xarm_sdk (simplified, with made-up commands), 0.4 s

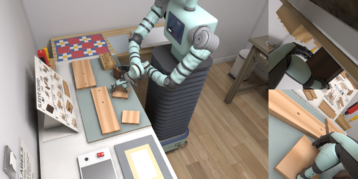R 442 71 900, 0 0 -100, 89 -45 0, 76, tips 12 -5 105, 17 82 105, 4 85 105. L 412 -81 917, 92 38 -8, -38 92 1, 64, tips 12 2 104, 17 -74 105, 3 -75 105. Base. Camera 746 980 1867, -29 -65 -70, -93 36 5
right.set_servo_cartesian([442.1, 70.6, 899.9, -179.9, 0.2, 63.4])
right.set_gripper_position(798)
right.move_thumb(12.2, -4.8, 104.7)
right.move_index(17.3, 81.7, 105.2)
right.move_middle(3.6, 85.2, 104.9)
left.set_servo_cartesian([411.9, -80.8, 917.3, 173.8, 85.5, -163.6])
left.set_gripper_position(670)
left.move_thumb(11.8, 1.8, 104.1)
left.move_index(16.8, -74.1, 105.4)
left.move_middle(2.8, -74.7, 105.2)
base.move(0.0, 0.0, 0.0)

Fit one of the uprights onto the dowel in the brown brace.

right.set_servo_cartesian([441.5, 70.8, 896.9, -179.9, 0.3, 63.4])
right.set_gripper_position(850)
right.move_thumb(12.7, -26.2, 94.2)
right.move_index(17.8, 103.2, 95.6)
right.move_middle(3.6, 101.8, 97.5)
left.set_servo_cartesian([412.0, -80.6, 917.1, 171.9, 85.5, -165.4])
left.set_gripper_position(517)
left.move_thumb(13.6, -36.9, 99.2)
left.move_index(17.2, -47.9, 101.6)
left.move_middle(3.9, -60.5, 102.5)
base.move(0.1, 0.0, 0.0)
